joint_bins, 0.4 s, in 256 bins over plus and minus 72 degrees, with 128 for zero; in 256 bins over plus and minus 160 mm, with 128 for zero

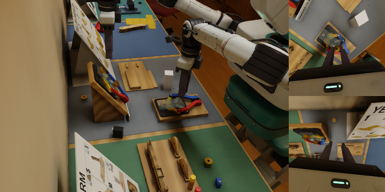R joints 118 33 -100 55 -74 107 -139, 562 -305 204, 0 0 -100, -31 -95 0, 40. L joints 119 -10 -98 87 120 -80 43, 326 -127 90, 1 0 -100, -75 -67 -1, 24. Torso joints 203. Base. Camera 780 531 700, -31 -71 -64, -93 37 5

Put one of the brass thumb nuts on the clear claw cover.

128 128 128 128 128 128 128 79 126 127 125 130 126 132 129 1 129 128 128 128
